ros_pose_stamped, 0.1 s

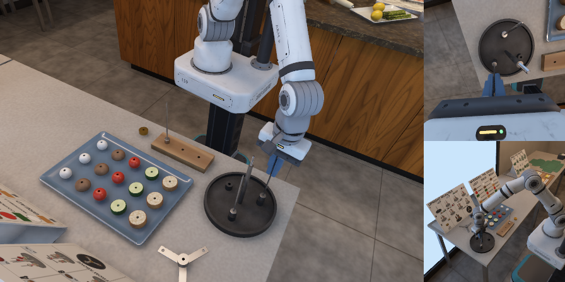R 420 437 156, 0 0 -100, 0 -100 0, 3. Base. Camera 931 534 708, -63 -35 -70, -57 82 10
pose: {position: {x: 0.4203, y: 0.4368, z: 0.1562}, orientation: {x: 1.000, y: 0.000, z: 0.001, w: 0.001}}
gripper: {position: 0.0033}
base: {forward: 0.0000, left: 0.0000, turn_left: 0.000}

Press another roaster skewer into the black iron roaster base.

pose: {position: {x: 0.4194, y: 0.4372, z: 0.1503}, orientation: {x: 1.000, y: 0.000, z: 0.001, w: 0.000}}
gripper: {position: 0.0000}
base: {forward: 0.0002, left: 0.0000, turn_left: 0.000}
